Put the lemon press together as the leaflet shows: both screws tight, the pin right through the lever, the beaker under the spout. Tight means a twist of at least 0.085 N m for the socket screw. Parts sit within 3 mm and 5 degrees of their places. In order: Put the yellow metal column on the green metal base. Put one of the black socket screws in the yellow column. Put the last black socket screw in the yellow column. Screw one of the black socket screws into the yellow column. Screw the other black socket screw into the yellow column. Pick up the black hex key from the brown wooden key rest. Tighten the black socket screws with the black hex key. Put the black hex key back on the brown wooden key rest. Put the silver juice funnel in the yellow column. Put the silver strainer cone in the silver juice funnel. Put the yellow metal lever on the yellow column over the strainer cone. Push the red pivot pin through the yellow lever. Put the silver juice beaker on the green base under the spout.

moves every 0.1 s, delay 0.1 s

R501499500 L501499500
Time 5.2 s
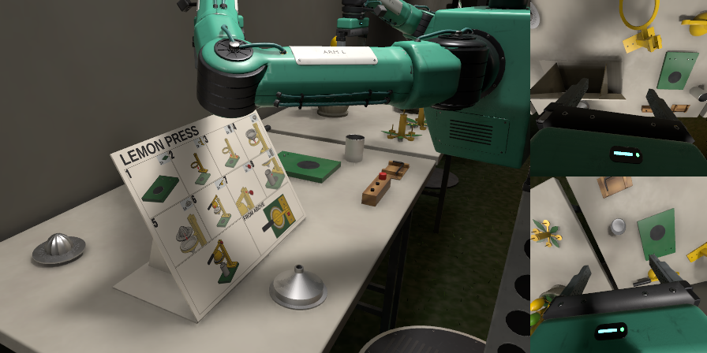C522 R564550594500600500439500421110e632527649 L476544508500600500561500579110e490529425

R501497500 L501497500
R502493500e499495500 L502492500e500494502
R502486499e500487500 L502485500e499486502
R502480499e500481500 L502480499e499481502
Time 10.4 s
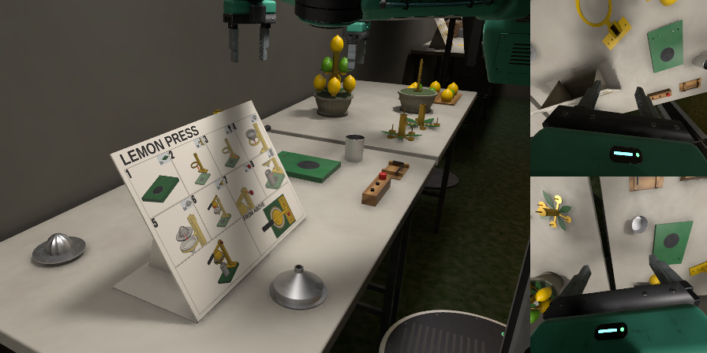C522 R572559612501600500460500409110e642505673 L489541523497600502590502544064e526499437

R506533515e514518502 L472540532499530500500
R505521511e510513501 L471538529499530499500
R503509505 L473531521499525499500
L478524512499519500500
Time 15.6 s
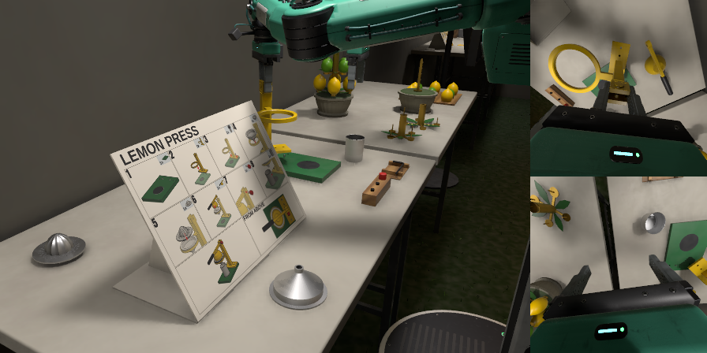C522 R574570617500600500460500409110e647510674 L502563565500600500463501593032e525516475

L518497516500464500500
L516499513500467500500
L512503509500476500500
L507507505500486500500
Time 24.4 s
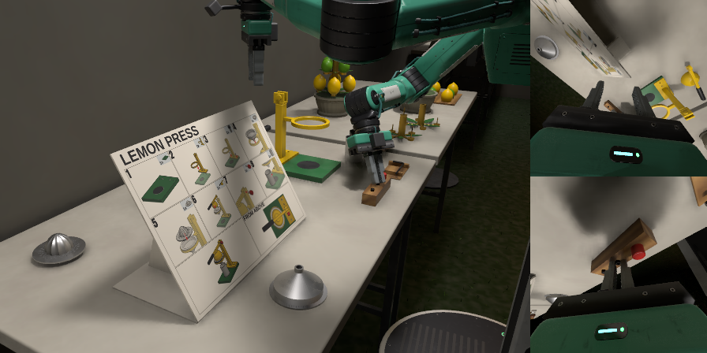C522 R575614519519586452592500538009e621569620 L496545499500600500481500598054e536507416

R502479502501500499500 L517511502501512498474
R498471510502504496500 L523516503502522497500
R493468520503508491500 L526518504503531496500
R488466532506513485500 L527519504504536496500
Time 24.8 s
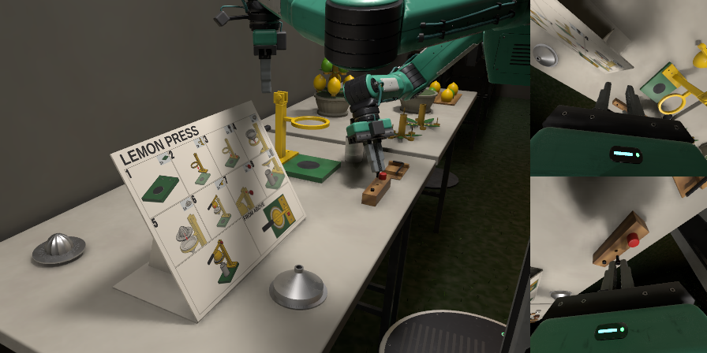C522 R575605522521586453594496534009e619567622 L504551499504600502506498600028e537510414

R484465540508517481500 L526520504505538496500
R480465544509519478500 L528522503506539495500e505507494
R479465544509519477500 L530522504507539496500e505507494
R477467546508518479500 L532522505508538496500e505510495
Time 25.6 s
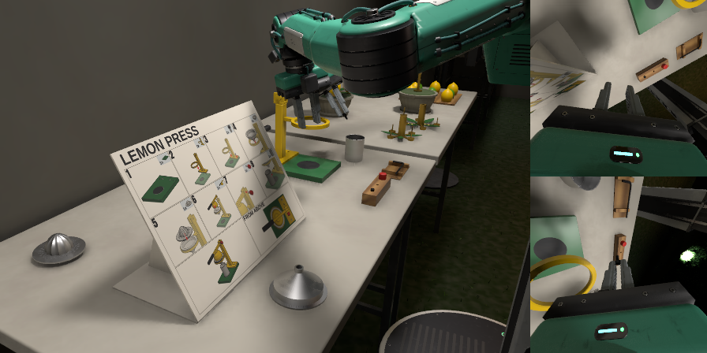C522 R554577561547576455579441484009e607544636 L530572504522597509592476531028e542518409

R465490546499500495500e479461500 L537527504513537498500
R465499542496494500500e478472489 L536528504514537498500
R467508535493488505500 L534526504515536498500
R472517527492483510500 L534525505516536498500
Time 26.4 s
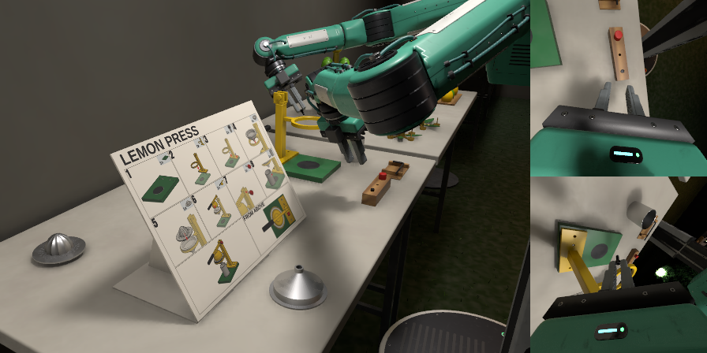C522 R527586588551575459586457527009e590526624 L561597508543588518558488419028e549532408

R488530499489472521500 L523519505513522500500
R490531496489472521500 L516516504508512500500
R492530494490474520500 L510513504504505500500
R494527494492478516500 L506508503
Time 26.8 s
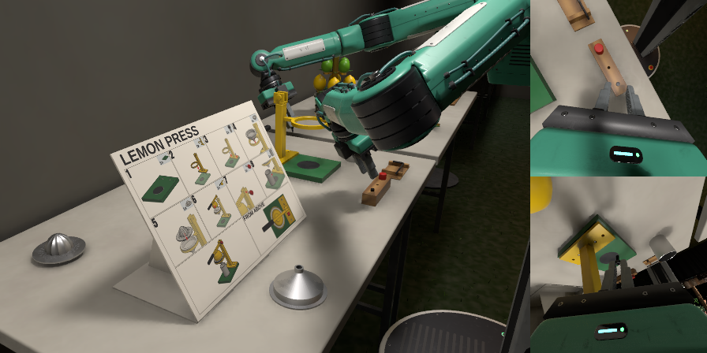C522 R521600587543583465574490566009e588530618 L567605510548586520538500408028e550537409

R496523496495485512500
R499521497498492507500
R501519500
R502510500
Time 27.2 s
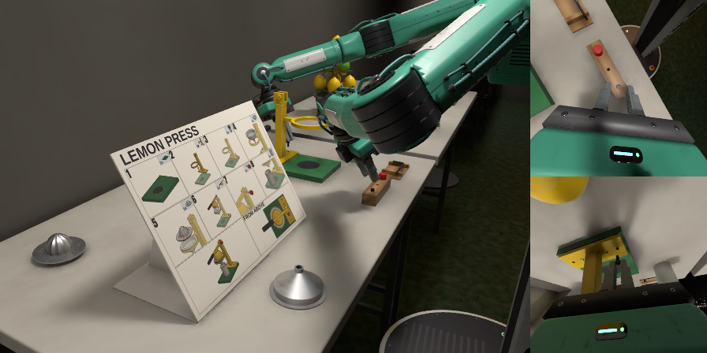C522 R520609585539586467564501577009e588533615 L568606510548586520538500408028e550538409

R502502500
hold
hold
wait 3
Le508513500
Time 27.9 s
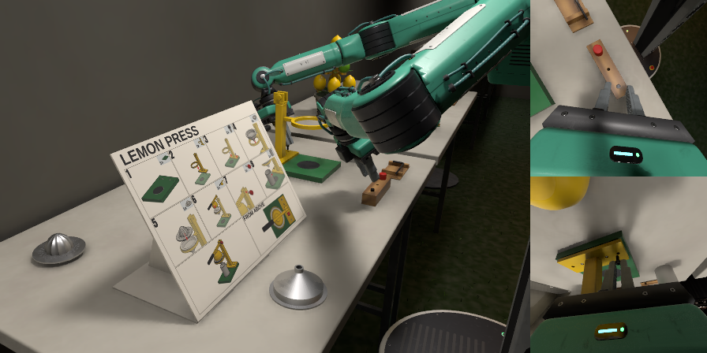C522 R520610585539586467564500576009e587534613 L568606510548586520538500408028e550538409

Le516524499
Le519527500
Le519526501
Le520527503
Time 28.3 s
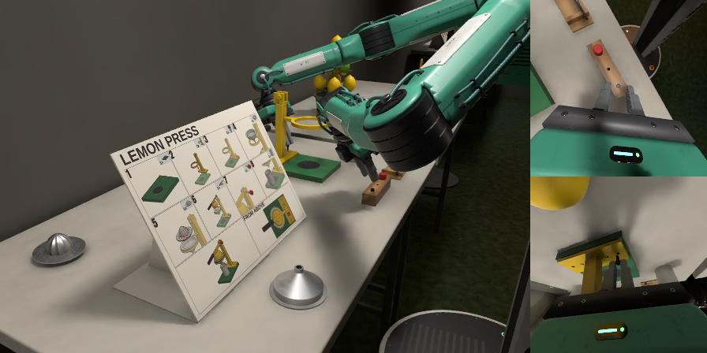C522 R520610585539586467564500576009e587534613 L568606510548586520538500408028e556545408

Le521527505
Le523529506
Le524529508
Le525528511
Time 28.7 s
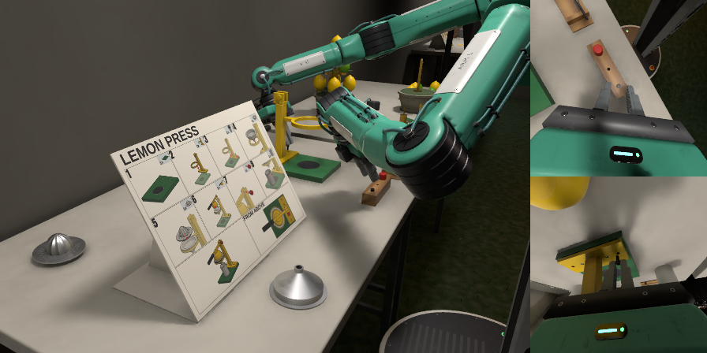C522 R520610585539586467564500576009e587534613 L568606510548586520538500408028e566557409

Le526528513
Le525527514
hold
Le504506506
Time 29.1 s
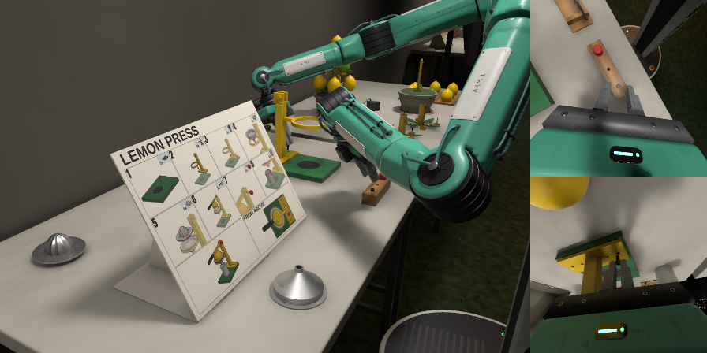C522 R520610585539586467564500576009e587534612 L568606510548585520538501408028e577569414

hold
hold
L501500500
L503505500
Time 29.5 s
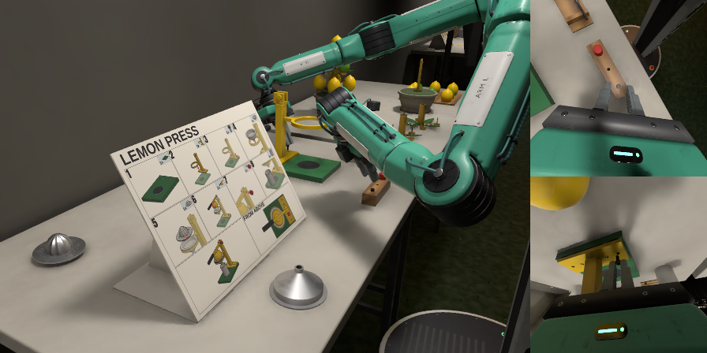C522 R520610585539586467564500576009e587534612 L568606510548586520538500408028e579571415

L506511501499500500500
L507513501
L506512501
L504507501
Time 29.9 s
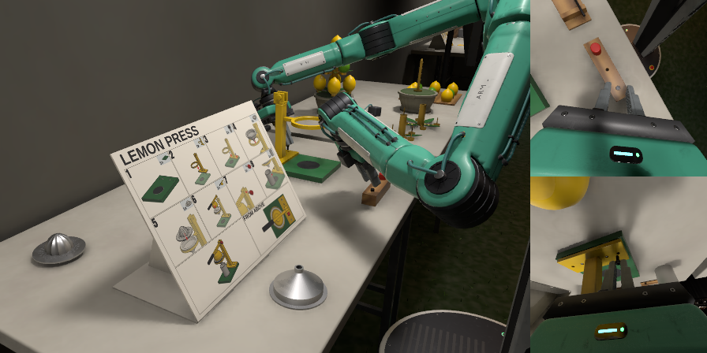C522 R520610585539586467564500576009e587534612 L569610510548586519538500408028e580571415

hold
hold
L502502501
L503504502
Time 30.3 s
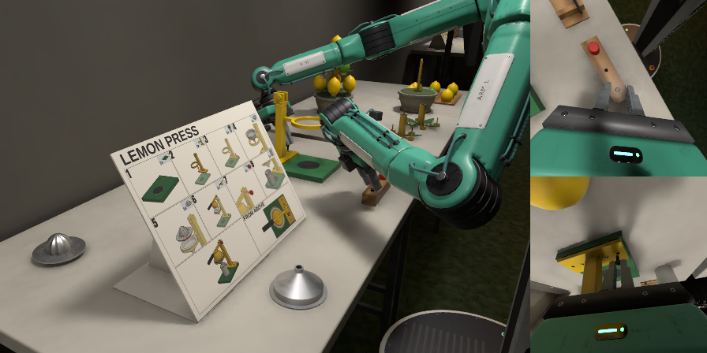C522 R520610585539586467564500576009e587534612 L570612511548586519538500408028e581572415

L504505501
L503505500
hold
L502501500500500501500
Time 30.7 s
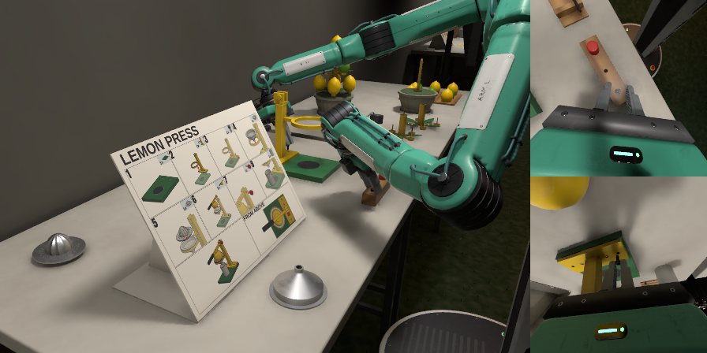C522 R520610585539586467564500576009e587534612 L571614511548586520538500408028e582572415

L502501500500500501472
hold
hold
hold
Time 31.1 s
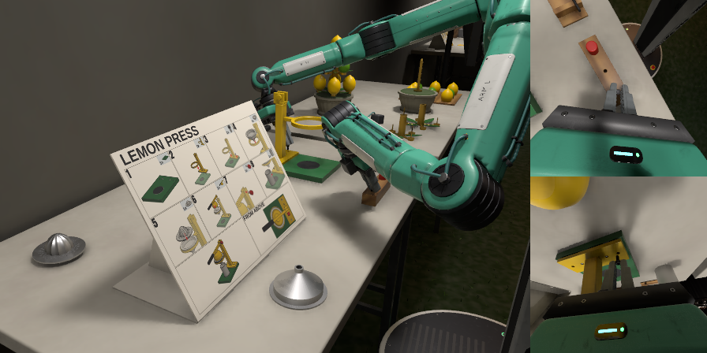C522 R520610585539586467564500576009e587534612 L571614511547586520538500408009e582572415

hold
hold
L501493501
L500483502500499500500
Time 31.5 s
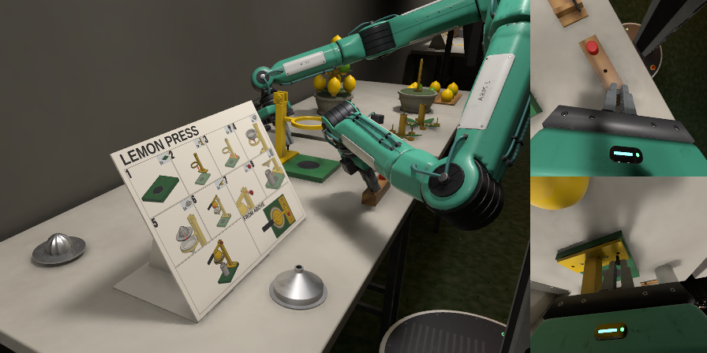C522 R520610585539586467564500576009e587534612 L571614511547586520538500408009e582572415

L494475503499497500500
L486472506497493501500
L473474511494484503500e487502516
L461478518493476504500
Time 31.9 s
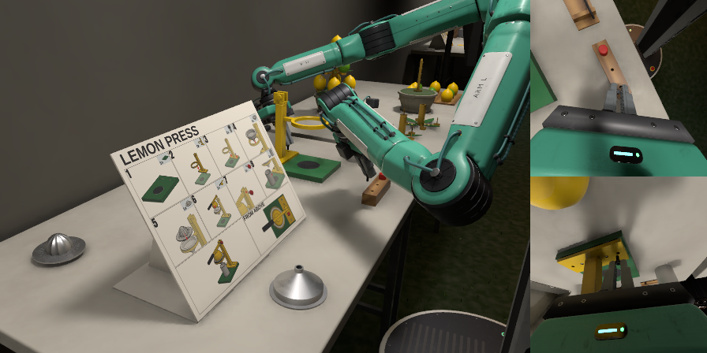C522 R520610585539586467564500576009e587534612 L566603513544587521546498411009e578571416

L453483525494472505500
L450488530495472505500
L450492534497473504500
L450494538499474504500e484506541
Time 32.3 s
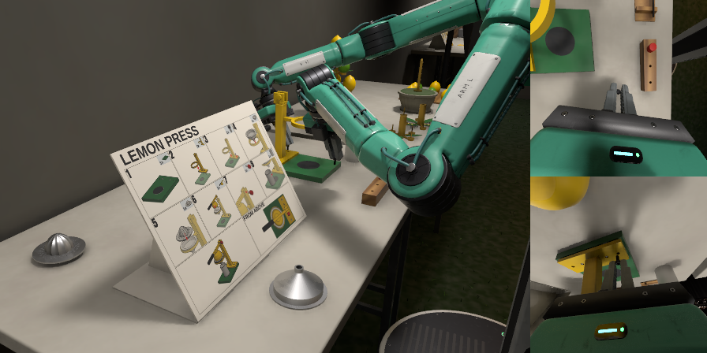C522 R519610585539586467564500576009e587534612 L545597524529592528578494438009e571572427

L452496542501475504500e487506543
L454498545503476503500e489504543
L457501545505476502500e493504541
L461504546507476502500e498505540
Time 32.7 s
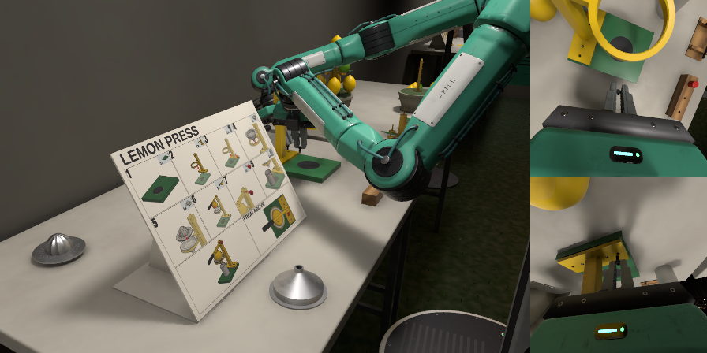C522 R519610586538586467564500576009e587534613 L523596542513592538596498471009e565575445

L466509545509479501500
L471514541509483501500
L481520530506489501500
L490523518503495501500
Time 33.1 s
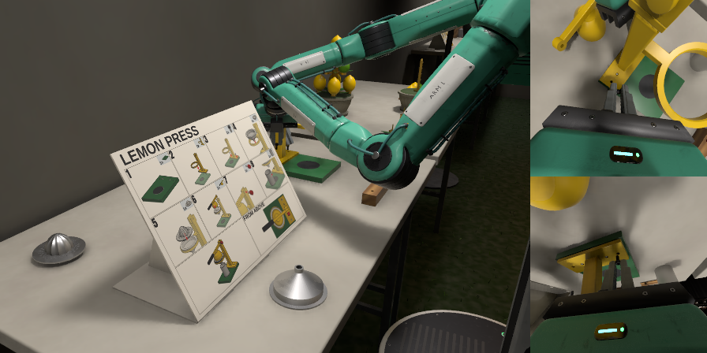C522 R520610586538586467564500576009e587534613 L508601560501586550600500499009e564576461

L496523508
L499520502
L501512500
hold
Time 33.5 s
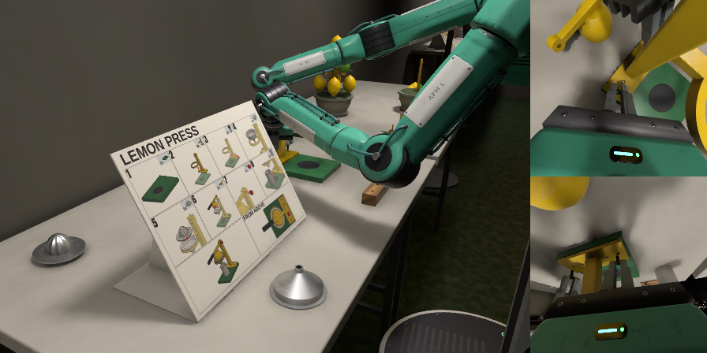C522 R520610586539586467564500576009e587534613 L506610564499586552600500502009e566578465

hold
hold
L501499501
L500500501
L500501501500500499500
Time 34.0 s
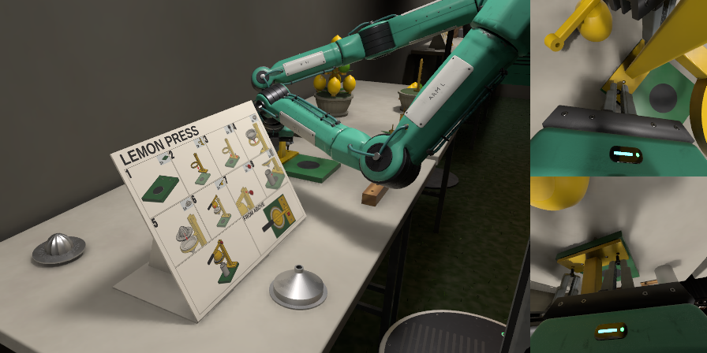C522 R520610586539586467564500576009e587534613 L506611564499586552600500502009e566578465

L500502501
L501503500
L501503499
L501504499
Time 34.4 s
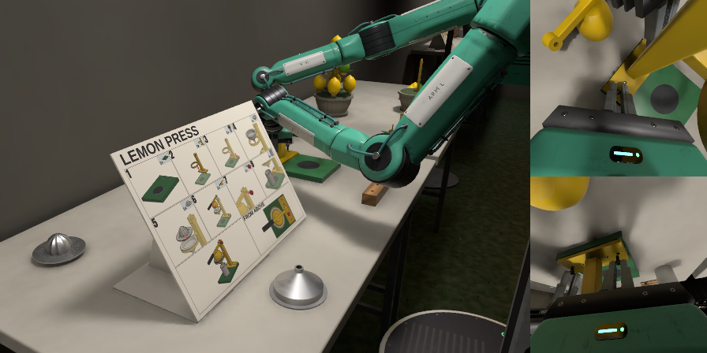C522 R520610586539586467564500576009e587534613 L506612564500586552600499502009e566578465

L501504500
L501503500
L501501500
hold
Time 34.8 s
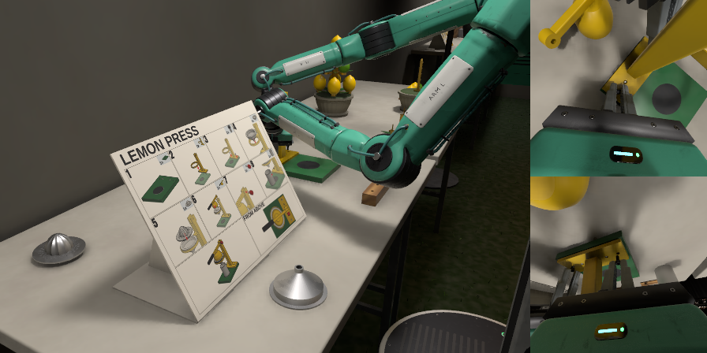C522 R520610586539586467564500576009e587534613 L506614564500586552600499502009e567578465

hold
R503499500499500499500
R503500500498500499500
R503502500498500499500
R503503500
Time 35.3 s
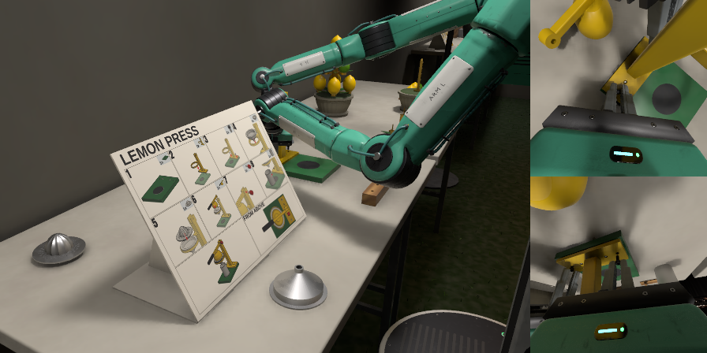C522 R520611586539585466565501576009e587534612 L506614564500586552600499502009e567578465

R502503500
R502504500
R502504500
R502504500
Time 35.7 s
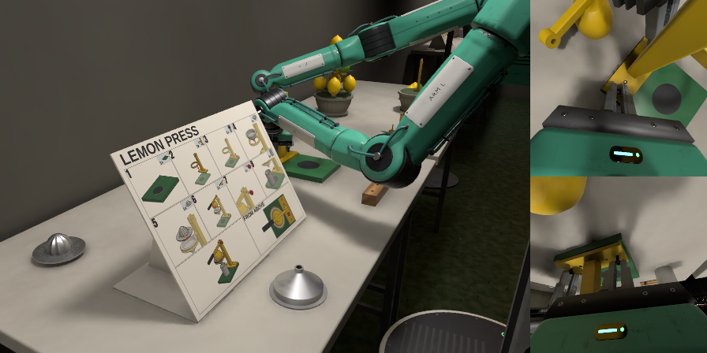C522 R520613586540585465564501576009e586535609 L506614564500586552600499502009e567578465

R502503500
R502499500 L501499500
hold
hold
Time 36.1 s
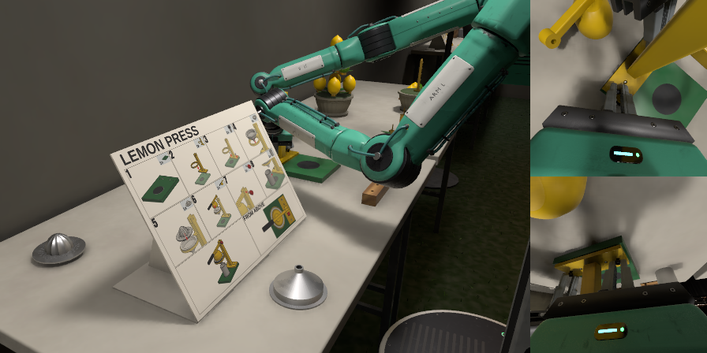C522 R520614586540585465564501576009e586535607 L506614564500586552600499502009e567578465

hold
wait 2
R503499500500503500500 L501499500500502500500
R502499500502518501500 L502499500500513500500
R501500499503534501500 L502500499500526501500
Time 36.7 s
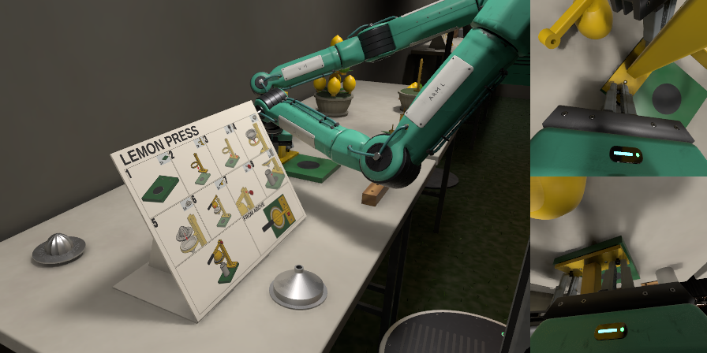C522 R520614586539585464566501575009e586535609 L506614564500586552600499501009e566578465

R501500500501546501500 L503500500499538501500
R500500500500553500500 L503500499499547501500
R500500501499555499500 L503500499500551501500
R500500501499553499500 L502500498500553501500
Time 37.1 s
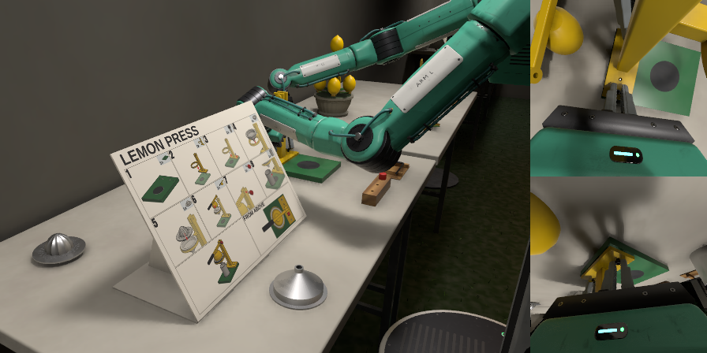C522 R519614585509586450598501520009e602541632 L507614564527586544586499449009e555569471

R500500502500549499500 L502500498500552501500
R500500502500544499500 L501500498501550501500
R501499502499538499500 L500500499501543501500
R501499501499529499515 L500500499501531501515
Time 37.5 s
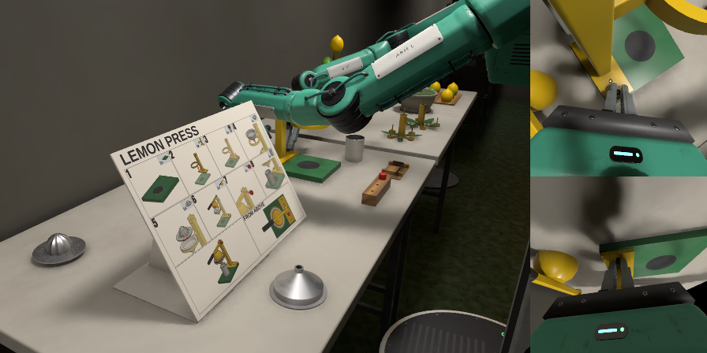C522 R518614585472586457585502447009e616543646 L507614563551585512524499403009e545552490

R502500501499506499507 L500500501501505501507
R503500500500483499500 L500499501500479501500
R502499498500467499500 L500499500500461501500
R502498496500459499500 L500499501501452500500
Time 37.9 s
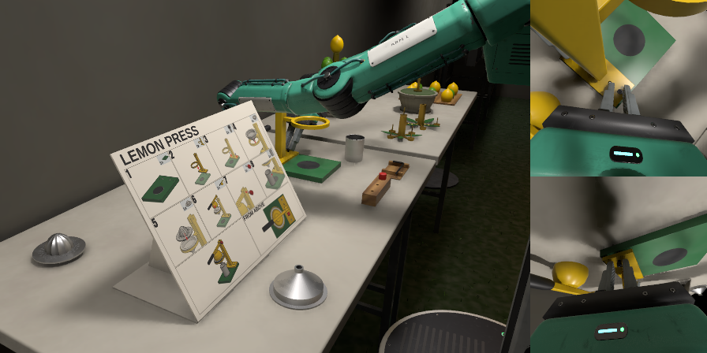C522 R519614587467586460578501438016e618542647 L507614563551586506514499401016e544550494

R502499497500453500500 L500500501501448500500
R503499498500449500500 L500500501500447500500
R504499499501446500500 L500500501500448500500
R503499500501445501500 L499500501501449500500
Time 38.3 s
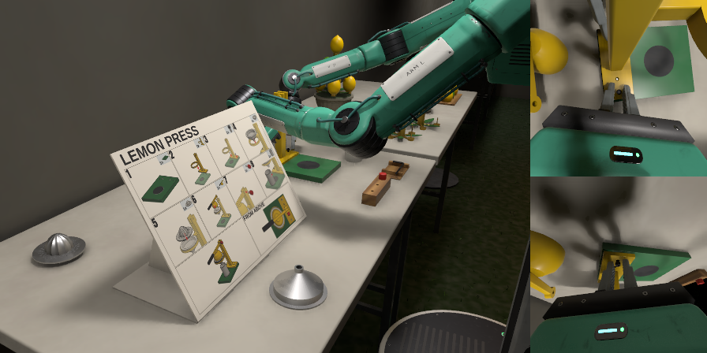C522 R519614586501586448600500502016e606541637 L507614564532586540578500438016e553567473

R503500500500450501500 L499500500501456500500
R503500501501462500484 L500500500501468500484
R502500501501494500500 L501500501500495500500
R502500501501525500500 L502500501500521500500
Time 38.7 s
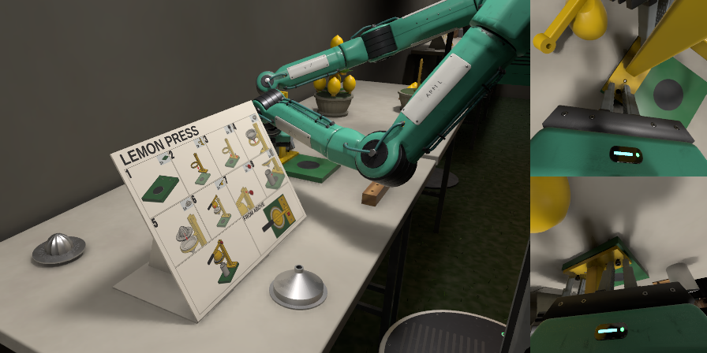C522 R520614585535585461574501567010e589536615 L506614564501586552600500498012e565577464

R501500501501544500500 L503500502499539500500
R500500501501553500500 L503500501499549500500
R500500501500555500500 L503500500500553500500
R500500502500553499500e539510535 L502500499501553501500
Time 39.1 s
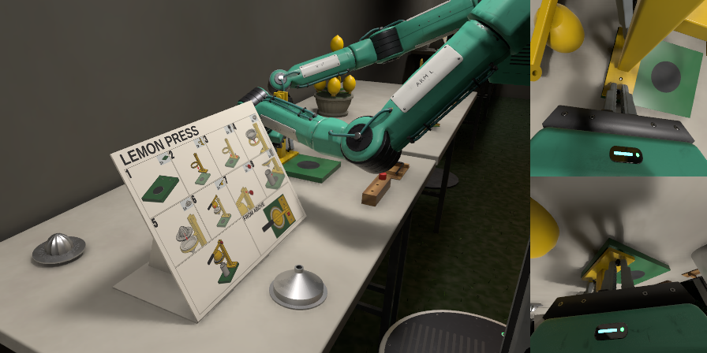C522 R519614585508586450598501518009e602540633 L507614564526586544587499450009e555568470

R500499502499549499500 L501500499501553501500
R500499502499544499500 L500500499501551501500
R501499502499536499500 L500500499501543501500
R502499501499528500514 L499499499501533501515
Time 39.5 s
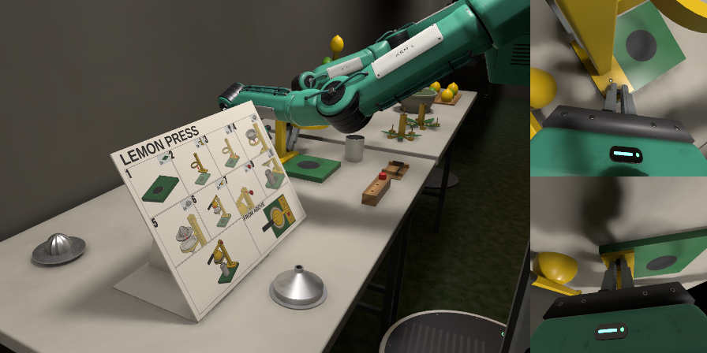C522 R518614585472586457585501447009e616542646 L507615563550586513526499403009e545552490

R503499501500508500507 L499499500501509501507
R503498500500485499500 L500499502501482501500
R502498498500470499500 L501499499501464500500
R502498496500461500500 L501498500502455500500
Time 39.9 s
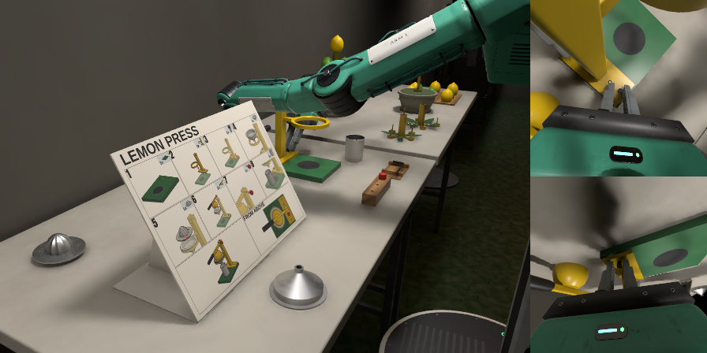C522 R519615587467586460578500437016e617542647 L507615563551586505513499401017e544549495

R503499497500455500500 L500498501501450500500
R504499498500450500500 L500499501500447500500
R504499499500447501500 L500500501500448500500
R503499500500444501500 L500500501501448500500
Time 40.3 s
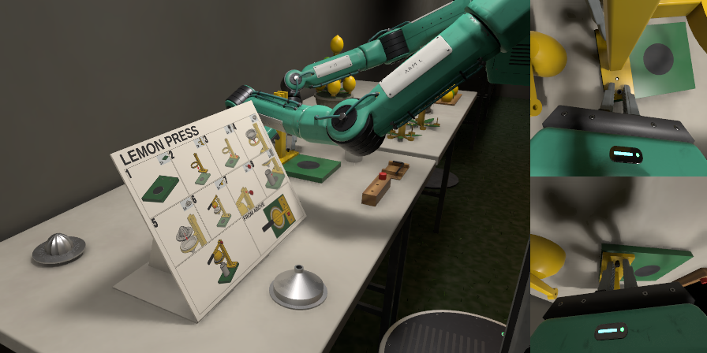C522 R520615586504586449600500508016e602540633 L506615564529586542582500443016e555569470

R503499500501449500500 L499499500501454500500
R503499500501458500484 L499499500501464500484
R502499501501487500500 L501499500500490500500
R502500501501519500500 L502499500500516500500
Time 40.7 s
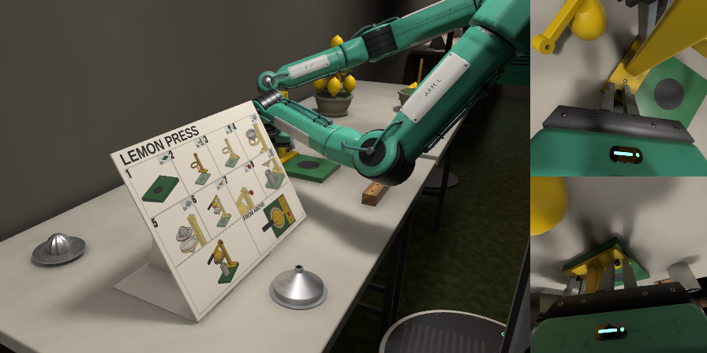C522 R520614585534585461575501566009e589536615 L506615564501586551600500497009e564576464

R501500501501541501500 L503499501500536500500
R500499501501552500500 L503500500499548500500
R500499501500556499500 L503500499500553500500
R500499502500554499500 L502499498500553500500
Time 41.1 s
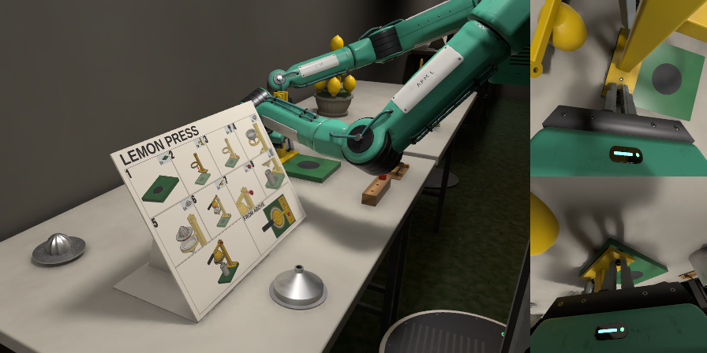C522 R519614585510586450598501522009e601539632 L507615564524586545589500454009e555569468

R500499502500550499500 L501499498500553501500
R501499502500544500500 L501499498501551501500
R501499502499538500500 L500499498501546501500
R502499502499531499514 L500499498501537501515
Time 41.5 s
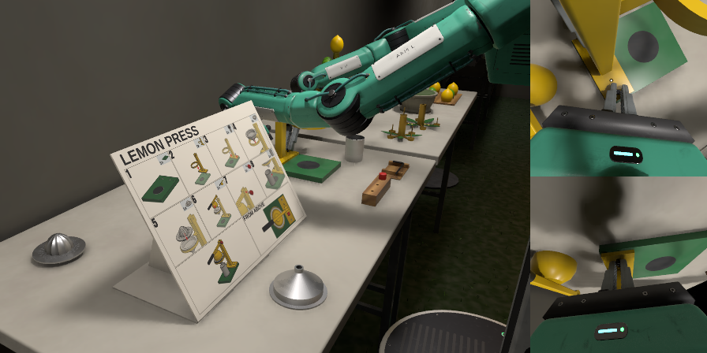C522 R518614585473586457586501449009e615540646 L507615563550586515530499405009e545553488

R502499501499512499507 L499499500501514500507
R502498499499488500500 L500498501501487500500
R502498497500471500500 L501499499501467501500
R502498495501462500500 L501498500501455501500
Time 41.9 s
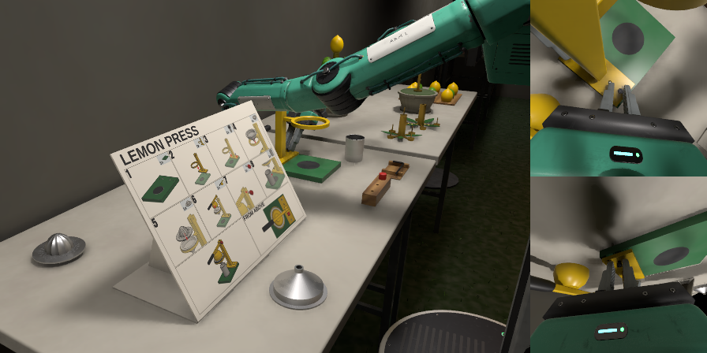C522 R518615586466585461576500435016e617540648 L507615563552586504509499400017e544548496

R502499497501456500500 L501498500501450500500
R503500499500451500500 L500499501501448499500
R504499500500447500500 L499499501500447499500
R504499500501445500500 L498499501500448500500
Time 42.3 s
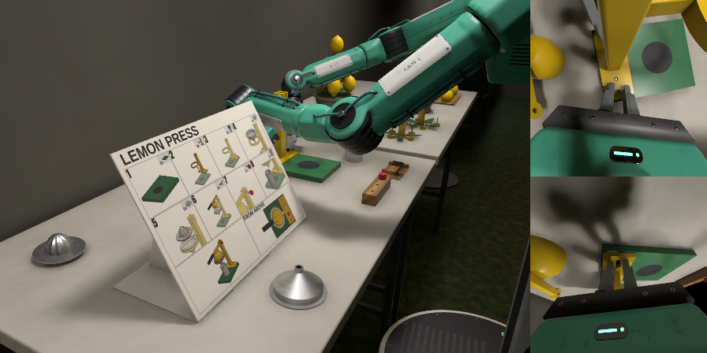C522 R519615586497586449600500495016e607539639 L507615564534586538574500432016e551564474

R503499500501449500500 L499499501501453500500
R503498500500455500500 L500499500501462500500
R504498501501469500500 L501499500501475500500
R503498501501486501500 L501499501500489500500
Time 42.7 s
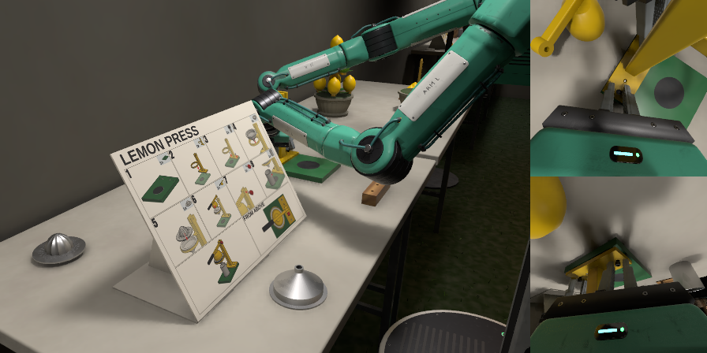C522 R520615585534585460576500565016e589535616 L506615564502586551600500495016e563575463

hold
R502500502
hold
hold
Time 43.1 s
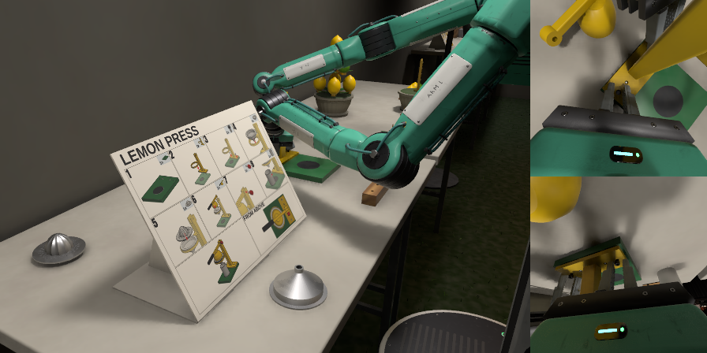C522 R520614586538586465567501574016e587534612 L505615564497586551600500505016e565577463

L501499499
R503499499 L501500499
L501500499
hold
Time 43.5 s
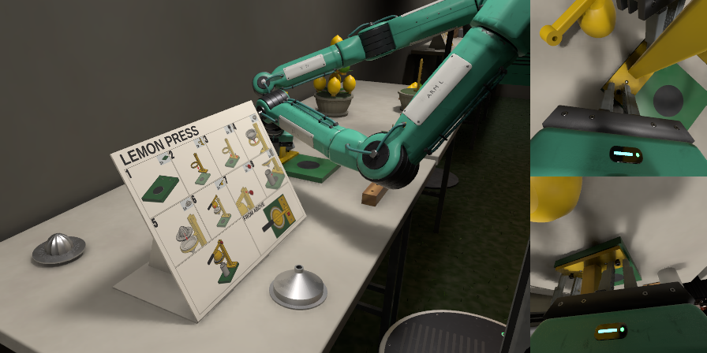C522 R520614585538586465567500574016e587534612 L505615564497586551600500505016e565577463

hold
R501499499500516500484 L502498499500514500484
R500499498501534500500 L504497499500529499500
R500500499500546500500 L504498501500542499500
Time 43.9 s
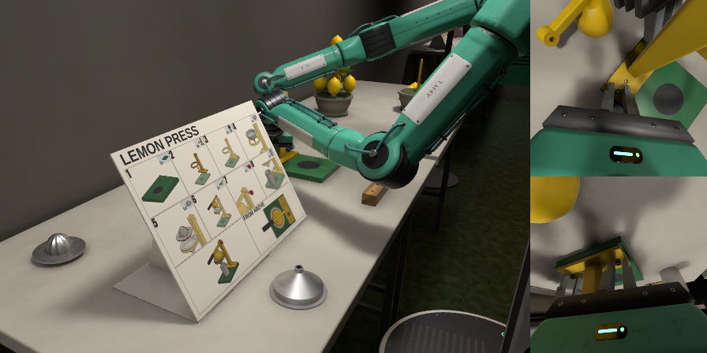C522 R520615585534586462574500567009e589535615 L506615564501586551600500497015e563576463

R500500500500552500500 L504498501500550500500
R500500500500554500500 L504498500501553500500
R500500501500553500500 L504498499501554500500
R501499501499548499500e529504526 L504498499501553501500
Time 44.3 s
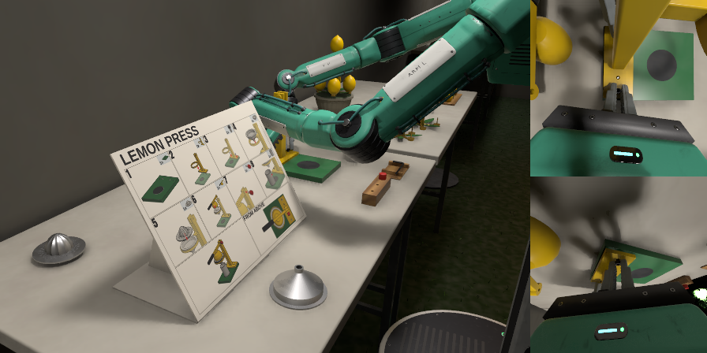C522 R519615585498586449600501498009e606539638 L507615563536586537573499432009e550563473

R501499501499544499500 L503498498501552501500
R502499501499535499500 L503498498500545500500
R503499501499524499514 L502498498500532500515
R504499500500505499507 L502498499501506500507
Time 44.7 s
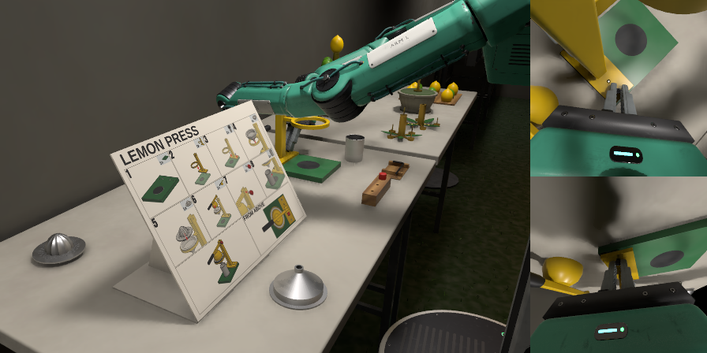C522 R518615585467586460578501438009e615539648 L507615562552585503506499400009e543548496

R503498498500484499500 L502498500501479501500
R501498497500470499500 L502500499500461501500
R501499496500462500500 L500500499500452500500
R503500498500455500500 L499500500500448499500
